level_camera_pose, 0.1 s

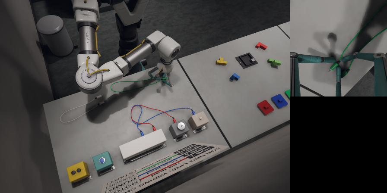R 141 931 542, 1 100 0, -48 0 88, 20, tips 0 -16 167, 15 8 168, -15 8 168. Base. Camera 910, 4 90 43, 100 -5 0
R535733386501600500452500588020t500500500i500500500m500500500 B500500500

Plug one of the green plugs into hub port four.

R535733386500600500452500588014t500503501i496498500m504498500
